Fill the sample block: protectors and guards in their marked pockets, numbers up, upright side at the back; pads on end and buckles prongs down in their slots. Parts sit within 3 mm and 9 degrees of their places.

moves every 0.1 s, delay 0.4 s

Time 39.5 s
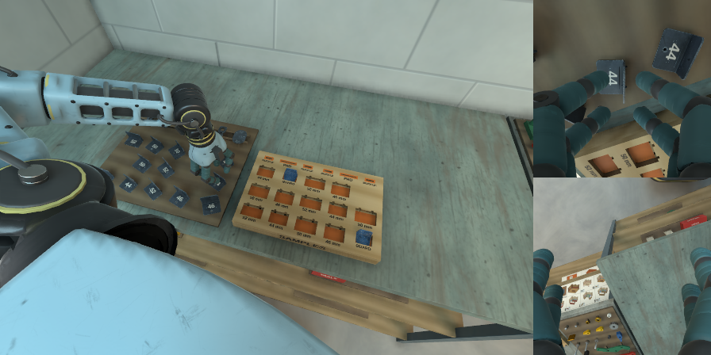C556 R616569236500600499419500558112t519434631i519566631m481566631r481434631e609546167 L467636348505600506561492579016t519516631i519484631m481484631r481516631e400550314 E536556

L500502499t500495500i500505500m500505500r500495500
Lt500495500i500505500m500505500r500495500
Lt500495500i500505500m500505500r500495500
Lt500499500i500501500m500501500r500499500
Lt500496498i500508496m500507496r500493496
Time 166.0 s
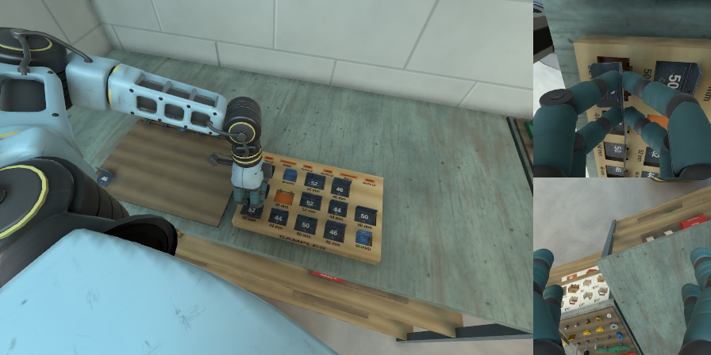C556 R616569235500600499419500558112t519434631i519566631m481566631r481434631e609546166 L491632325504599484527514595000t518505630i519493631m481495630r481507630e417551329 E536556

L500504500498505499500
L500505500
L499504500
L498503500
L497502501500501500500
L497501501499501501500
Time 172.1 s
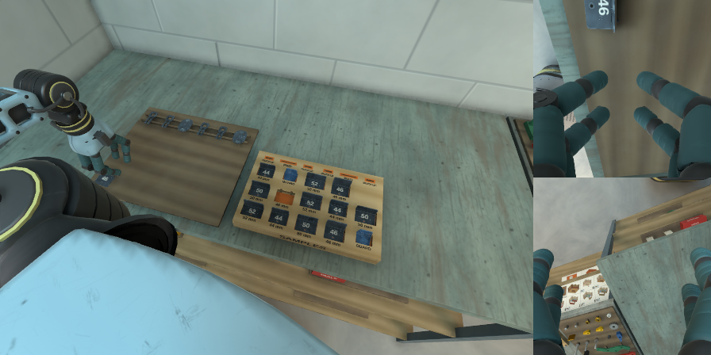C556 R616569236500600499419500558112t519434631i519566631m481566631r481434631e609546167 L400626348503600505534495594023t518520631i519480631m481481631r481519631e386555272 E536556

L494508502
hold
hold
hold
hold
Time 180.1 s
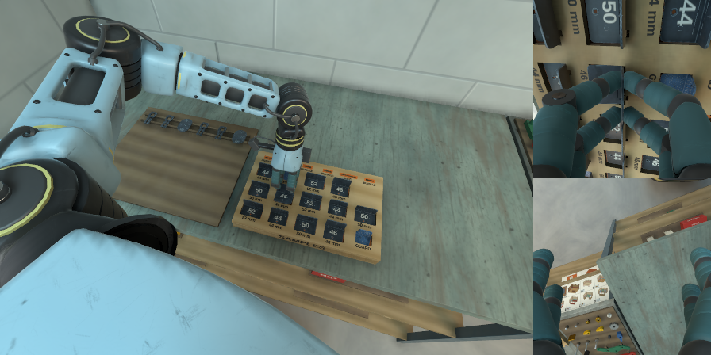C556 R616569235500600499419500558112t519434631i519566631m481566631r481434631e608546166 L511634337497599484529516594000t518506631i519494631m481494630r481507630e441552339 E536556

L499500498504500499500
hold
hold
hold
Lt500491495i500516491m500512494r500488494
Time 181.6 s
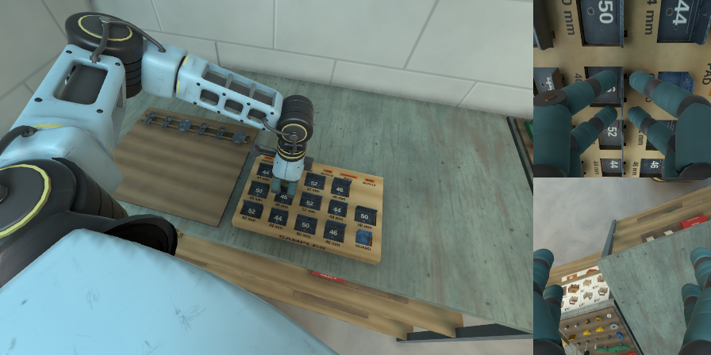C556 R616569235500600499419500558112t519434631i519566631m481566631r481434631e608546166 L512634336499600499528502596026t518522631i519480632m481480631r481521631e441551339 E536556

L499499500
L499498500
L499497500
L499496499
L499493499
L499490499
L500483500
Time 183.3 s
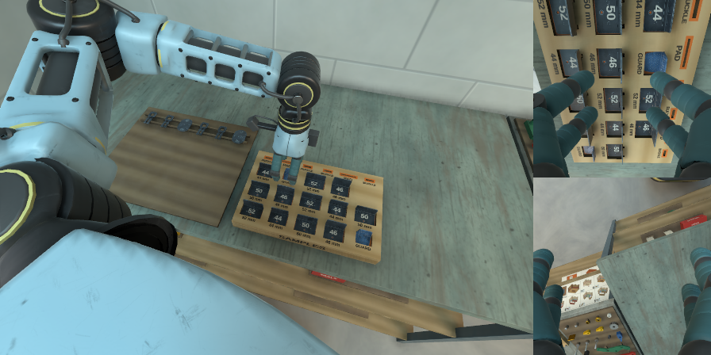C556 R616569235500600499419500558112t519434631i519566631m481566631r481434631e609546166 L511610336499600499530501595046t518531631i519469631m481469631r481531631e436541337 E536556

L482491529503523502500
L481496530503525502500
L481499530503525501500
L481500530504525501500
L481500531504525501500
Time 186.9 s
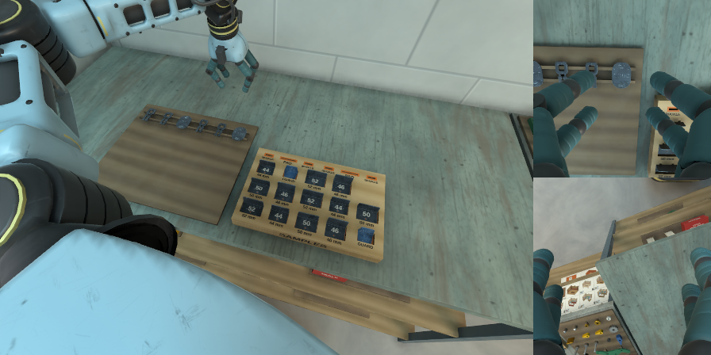C556 R616569235500600499419500558112t519434631i519566631m481566631r481434631e609546166 L479597392505598518597500474046t518531631i519469631m481469631r481531631e420543330 E536556

R499528499e500528500 L499528499e501528500
R499528499e500528501 L499528499e501528501
R500528499e500528500 L500528499e501528501
R500526499e501528501 L500526499e501527501
R500527499e501528501 L500526499e501528501
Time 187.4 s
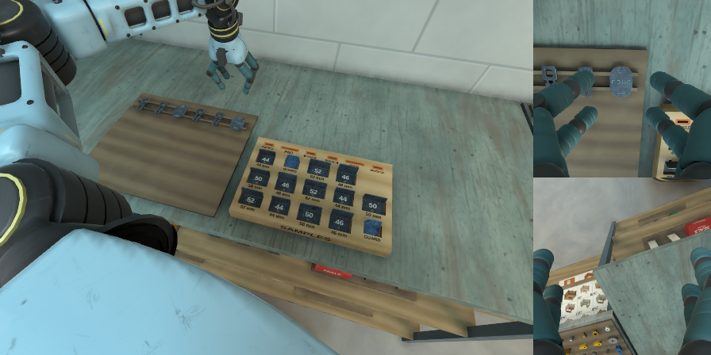C556 R616570235500600499419500558112t519434631i519566631m481566631r481434631e608546166 L480598391505598518597500474046t518531631i519469631m481469631r481531631e420543330 E536556

R499526499e501528501 L499526499e501528500
R499523499e501527502 L499523499e501528500
R499517499e502523503 L499517500e501523500
hold
hold
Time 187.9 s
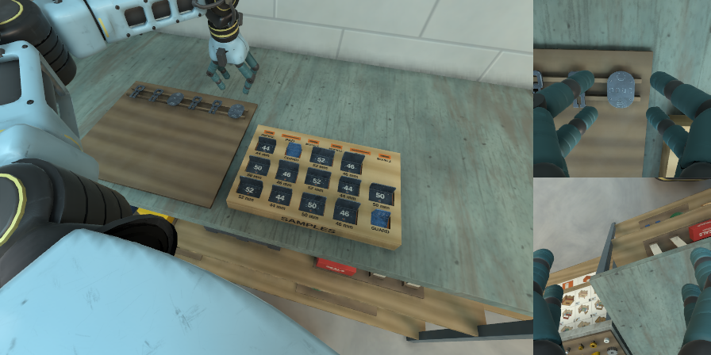C556 R616570235500600499419500558112t519434631i519566631m481566631r481434631e608546166 L480598391505598518597500474046t518531631i519469631m481469631r481531631e420543330 E536556

L500501499
hold
hold
L499503499
L499506499
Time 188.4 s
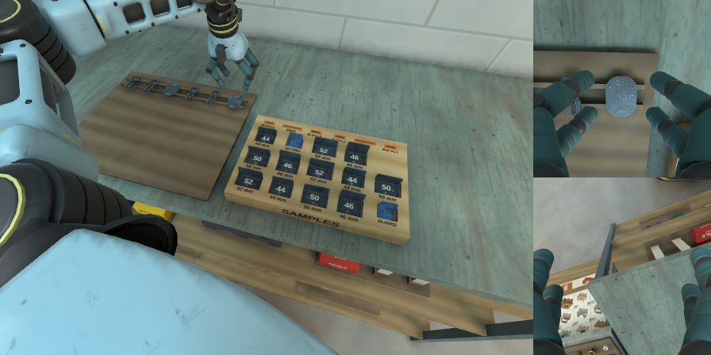C556 R616568235500600499419500558112t519434631i519566631m481566631r481434631e609546166 L480596392505598518597500474046t518531631i519469631m481469631r481531631e420543330 E536556

L499512499
L500516498501500500500
L500516498
L499513498
hold
hold
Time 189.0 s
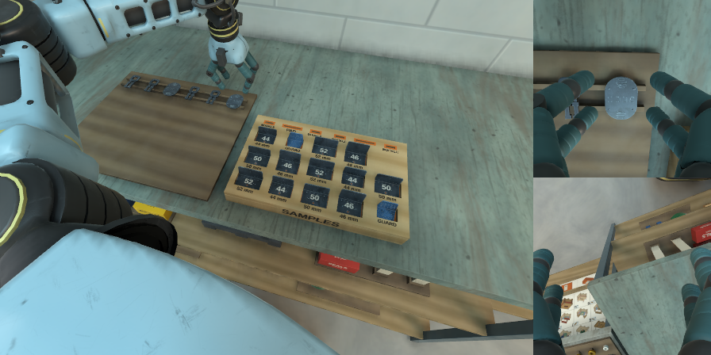C556 R616568235500600499419501558112t519434631i519566631m481566631r481434631e609546166 L480600391505598518597500474046t518531631i519469631m481469631r481531631e420544330 E536556

L500501499
hold
hold
hold
hold
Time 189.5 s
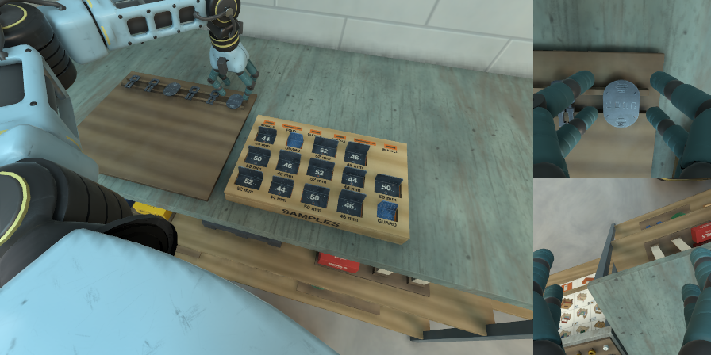C556 R616569235500600499419501558112t519434631i519566631m481566631r481434631e609546166 L480603391505598519597500474046t518531631i519469631m481469631r481531631e419544330 E536556

L499504499500501500500
L498508499
L498511500
L499512500500501499500
L500510500
L500507499
L499504499500500500500
hold
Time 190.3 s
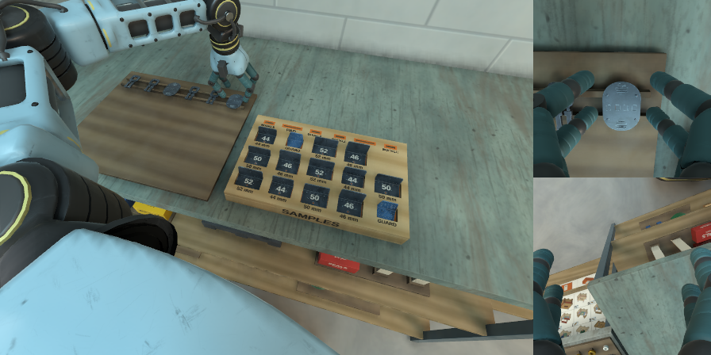C556 R616569235500600499419500558112t519434631i519566631m481566631r481434631e609546166 L479606391505598518596500473046t518531631i519469631m481469631r481531631e420545330 E536556

hold
L500500499
hold
Lt500498500i500503500m500502500r500498500
Lt500496499i500506499m500505499r500495499
hold
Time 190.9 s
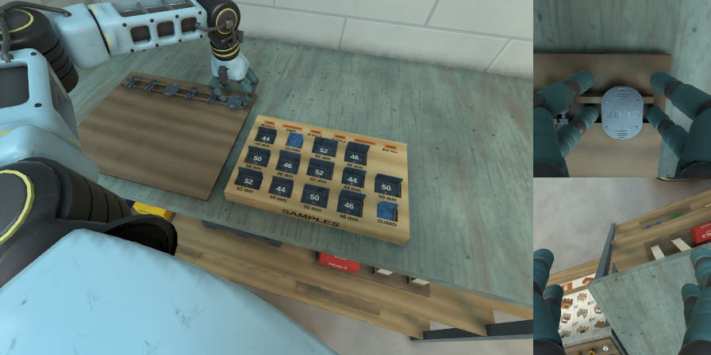C556 R616569235500600499419500558112t519434631i519566631m481566631r481434631e609546166 L479608391505598518596500473046t518531631i519469631m481469631r481531631e420546330 E536556

Lt500497500i500505499m500506500r500495500
Lt500497500i500504499r500496500
Lm500504500r500496500
L499497499503500499500t500497500i500503500m500505500r500495500
L499493498508500498500t500501500i500497501m500500501r500500501
L499489499515500496500
L499486500520500494500t500502501
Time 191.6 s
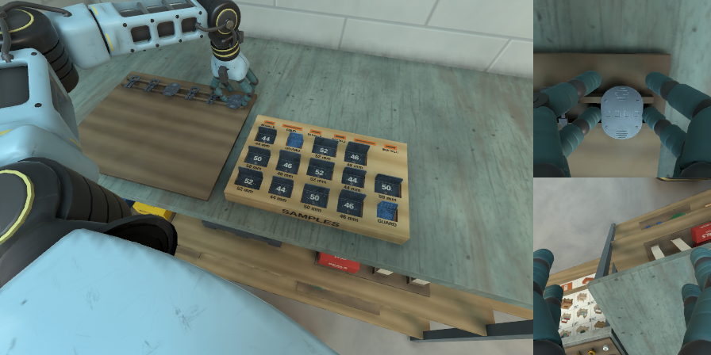C556 R616569235500600499419500558112t519434631i519566631m481566631r481434631e609546166 L479608391505598518596500473034t518526630i519475630m481473631r481527631e420546330 E536556

L500486501523500493500m500501500
L501488503524500493500
L501492504524500493500m500502499r500499499
L502497505524500493500
L501501502524500493500
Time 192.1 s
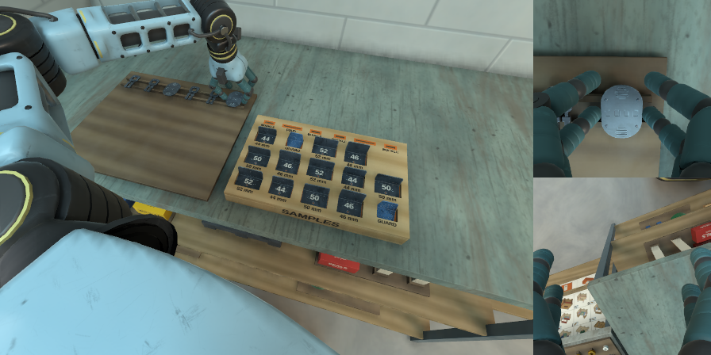C556 R616569235500600499419500558112t519434631i519566631m481566631r481434631e609546166 L479605392509594534596500473037t518527631i519474631m481472632r481527632e413547326 E536556

L499504497523501493500
L498504492519501494500
L498502490512501496500
L498499490
L498495490501500499500
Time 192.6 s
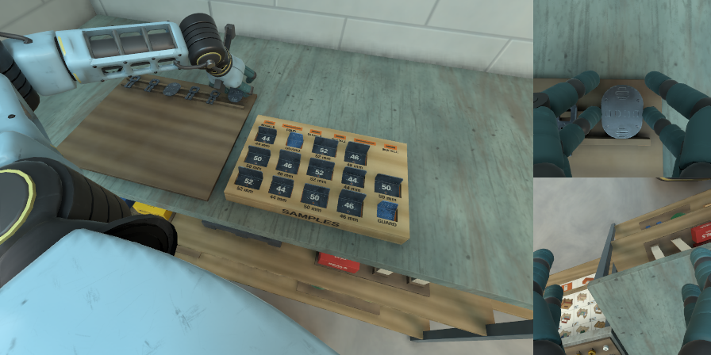C556 R616569235500600499419500558112t519434631i519566631m481566631r481434631e609546166 L480603394518574565596501473037t518527631i519473631m481473631r481527631e405550319 E536556

L497493490499500500500r500498500
L497493489498500501500
L496494488497500501500
L496496488497500501500
L496498489497500501500
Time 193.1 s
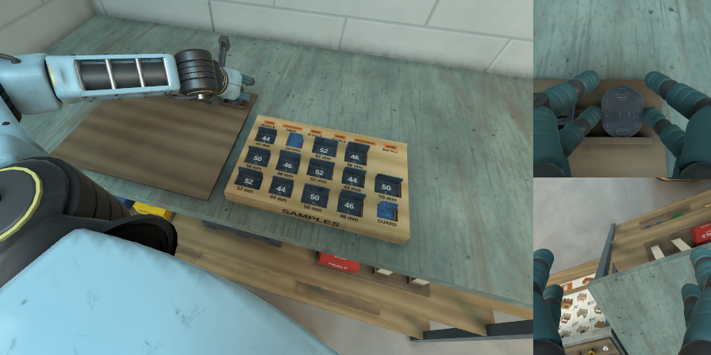C556 R616569235500600499419500558112t519434631i519566631m481566631r481434631e609546166 L479603391521566572596500473037t518527631i519473631m481473631r481527631e402551315 E536556

L497499491497500501500
L498500493497500501500
hold
L499496497499500500500
L500489499m500502500
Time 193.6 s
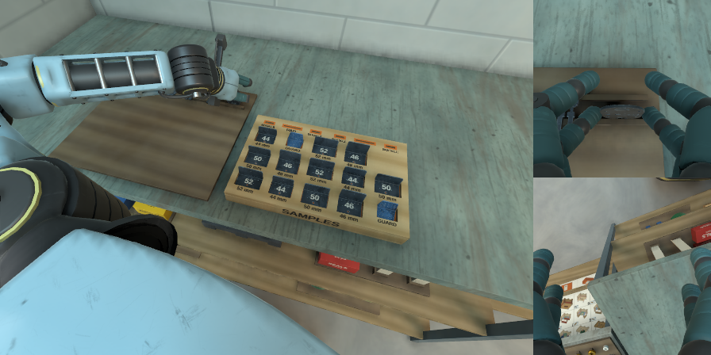C556 R616569235500600499419501558112t519434631i519566631m481566631r481434631e609546166 L478601387520569569596500473037t518527631i519473631m481473631r481527631e400551313 E536556

L502479499
L505470498r500498500
L513466495
L524468490499500500500m500502499
L537474484
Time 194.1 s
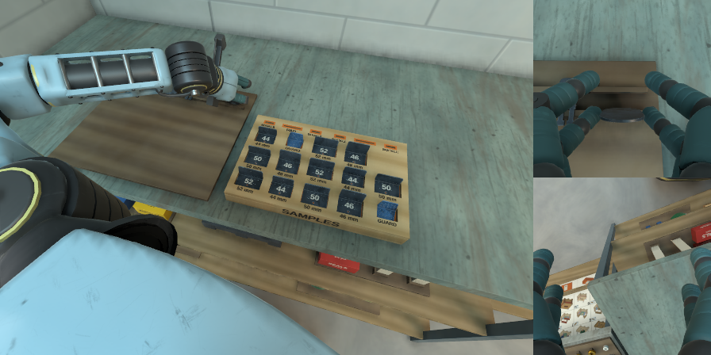C556 R616569235500600499419501558112t519434631i519566631m481566631r481434631e609546166 L478598385519571568596500473037t518527631i519473631m481473631r481527631e400551313 E536556

L548483479498500501500
L555490475r500497499e540486536
L559496472498500501500e547483537
L560498471m500502500
L561499471498500500500
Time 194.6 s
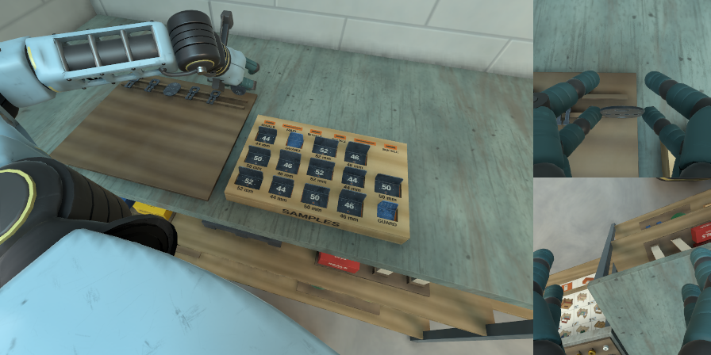C556 R616569235500600499419501558112t519434631i519566631m481566631r481434631e609546167 L486588382519571567596500473037t518527631i519473631m481473631r481527631e406548320 E536556

L561499471
L561499471498501500500
L561499471498501500500
L561499471498500500500m500503500r500498500e566490514
L561499471498500500500e569490508
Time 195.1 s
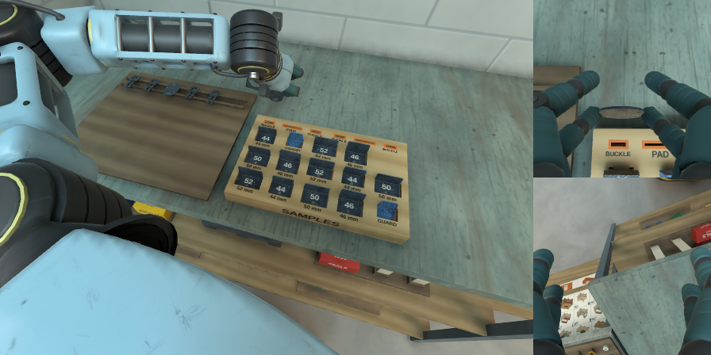C556 R616568235500600499419501558112t519434631i519566631m481566631r481434631e609546166 L510586372518573566596500473037t518527631i519473631m481473631r481526631e426542334 E536556

L561500471498500500500
L558502472498501500500
L553506474
L543511478499501500500
L531518484
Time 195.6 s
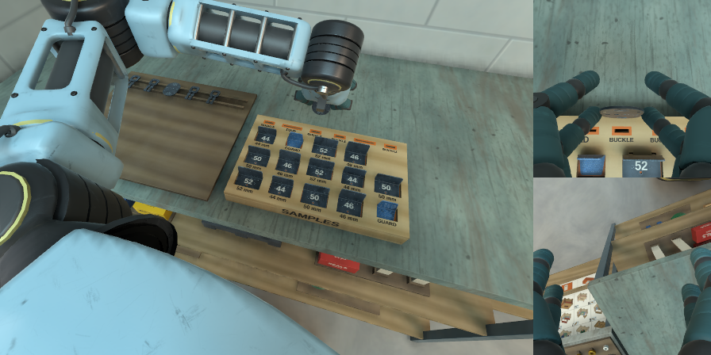C556 R615569235500600499419501558112t519434631i519566631m481566631r481434631e609546166 L535586361517575564596500473037t518527631i519473631m481473631r481527631e453538339 E536556

L518520490
L509518495
L503513498
L500507499499500499500
L499503500
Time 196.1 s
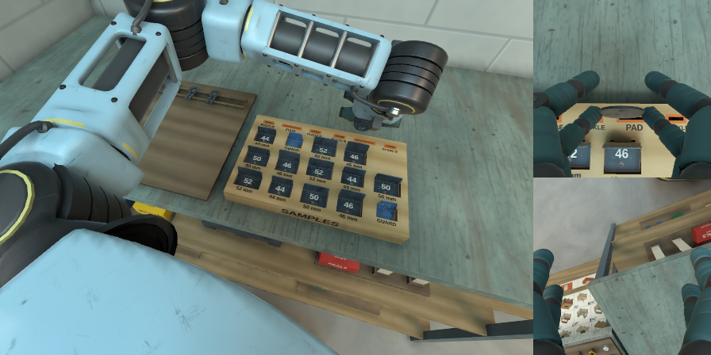C556 R615569235500600499419500558112t519434631i519566631m481566631r481434631e608546166 L553590352517577562596501473037t518527631i519473631m481473631r481527631e471540337 E536556

hold
Lm500503499
hold
hold
L498500500
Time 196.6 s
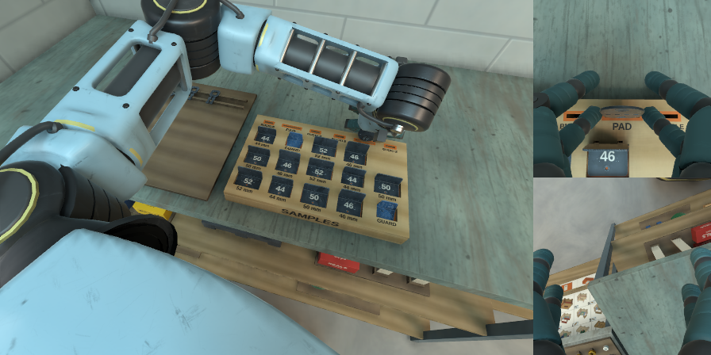C556 R615568235500600499419500558112t519434631i519566631m481566631r481434631e608546166 L555594351518577562596500473037t518527631i519473631m481473631r481527631e472541337 E536556

L498500500500500501500
L498501500
L498502500m500502500
L499502500r500497499
L499503500
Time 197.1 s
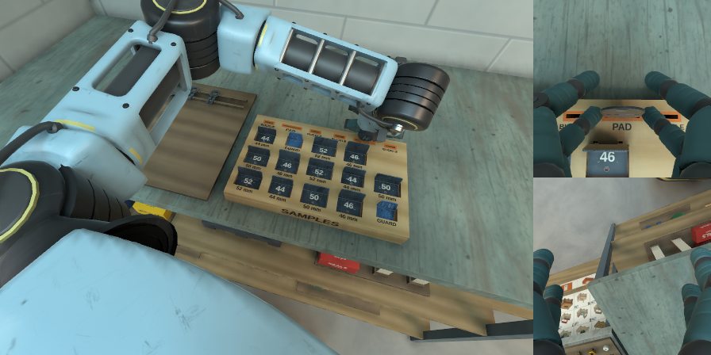C556 R615568235500600499419500558112t519434631i519566631m481566631r481434631e608546166 L555595351517577561596500473037t518527631i519473631m481474631r481527631e472541337 E536556

hold
L498502500
hold
hold
hold
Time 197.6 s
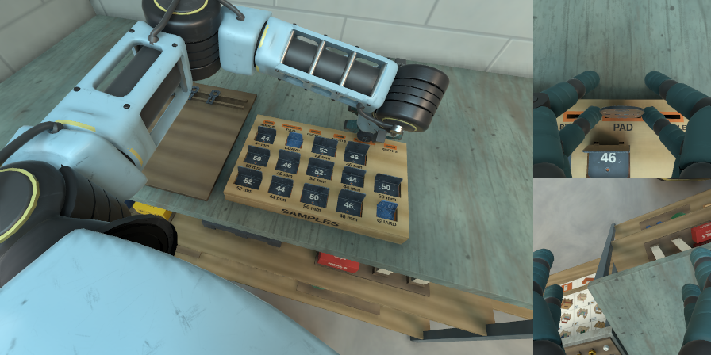C556 R615568235500600499419500558112t519434631i519566631m481566631r481434631e608546166 L555596351517577561596501473037t518527631i519473631m481473631r481527631e473542337 E536556

hold
L499500500r500498500
hold
Lm500503499
hold
